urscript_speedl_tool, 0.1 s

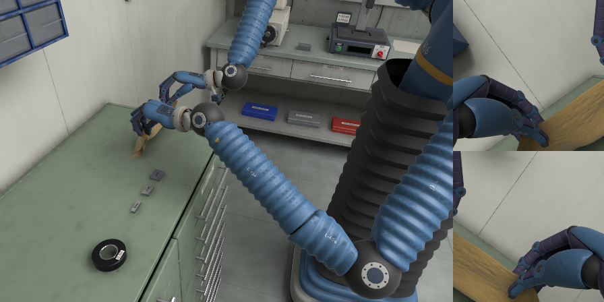R -166 523 917, -61 79 -4, -78 -59 21, 3, tips 15 30 144, 23 48 142, 6 50 142, -10 43 138. L -205 523 771, -51 79 34, 78 59 -21, 4, tips 15 -31 144, 23 -49 143, 6 -51 142, -10 -44 137. Camera 702, 3 61 79, 100 -5 0

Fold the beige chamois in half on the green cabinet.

speedl(in_tool([-0.003, -0.127, -0.015, -0.02, 0.04, 0.00]), a=5) # right
rq_move(251) # right
set_thumb([0.000, 0.000, 0.000]) # right
set_index([0.000, 0.000, 0.000]) # right
set_middle([0.000, 0.000, 0.000]) # right
set_ring([0.000, 0.000, 0.000]) # right
speedl(in_tool([0.003, 0.125, -0.011, 0.00, 0.00, 0.00]), a=5) # left
rq_move(250) # left
set_thumb([0.000, 0.000, 0.000]) # left
set_index([0.000, 0.000, 0.000]) # left
set_middle([0.000, 0.000, 0.000]) # left
set_ring([0.000, 0.000, 0.000]) # left
